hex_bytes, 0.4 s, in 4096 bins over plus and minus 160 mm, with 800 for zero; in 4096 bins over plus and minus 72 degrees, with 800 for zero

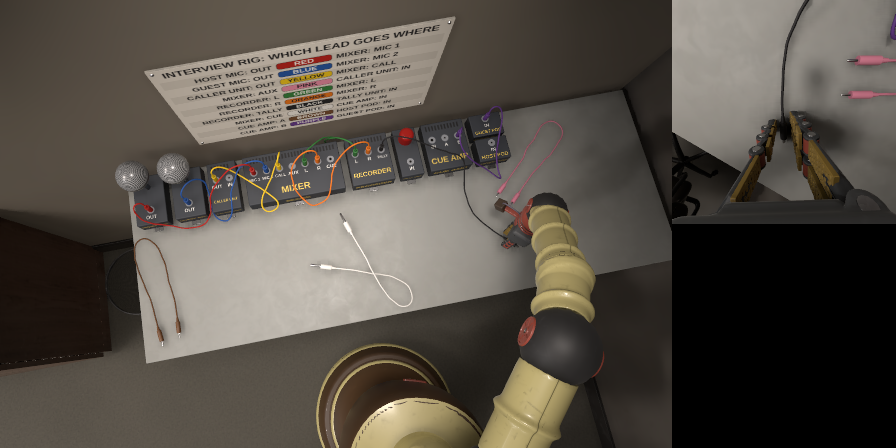R 468 1273 230, 6 100 -4, 57 -1 82, 23. Base. Camera 1294, -1 98 21, 100 1 0

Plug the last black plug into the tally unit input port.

800800800800800800FFF800800800
